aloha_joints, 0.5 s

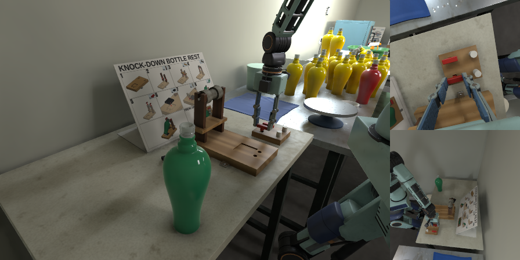R joints 49 34 -3 117 3 29 -119, 297 -332 59, 0 0 -100, -90 43 0, 43. Torso joints 355. Base. Camera 346 504 420, 22 -87 -45, -97 -26 2
[0.854, 0.593, -0.048, 2.050, 0.059, 0.502, -2.076, 0.31, 0.355, 0.000, 0.000, 0.000]

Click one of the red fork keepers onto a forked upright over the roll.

[0.734, 0.449, -0.048, 1.932, 0.033, 0.767, -1.932, 0.24, 0.355, 0.000, 0.000, 0.000]
